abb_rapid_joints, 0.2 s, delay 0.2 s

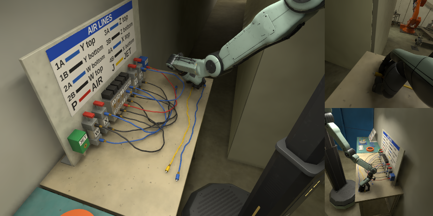R joints -5 32 42 -39 -91 157, 633 -114 -2, 32 -30 -90, -73 -68 -3, 10, tips 22 35 128, 24 77 130, 8 52 89, -13 48 79. Torso joints 794. Base. Camera -246 604 762, 66 -36 -66, -48 -88 0
MoveAbsJ [-5.3,31.5,41.8,-39.2,-91.3,157.3], vmax, fine, tool0;
g_MoveTo 9.8;
Set_thumb [22.3,35.5,128.3];
Set_index [23.8,76.7,129.8];
Set_middle [8.1,52.1,89.2];
Set_ring [-13.5,48.5,79.2];
Set_torso [794.0];
Set_base [0.0,0.0,0.0];

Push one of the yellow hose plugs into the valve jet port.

MoveAbsJ [-5.3,31.9,40.8,-39.1,-90.6,157.7], vmax, fine, tool0;
g_MoveTo 4.0;
Set_thumb [22.3,39.0,128.8];
Set_index [23.9,71.5,130.9];
Set_middle [8.1,53.0,88.5];
Set_ring [-13.5,48.5,79.3];
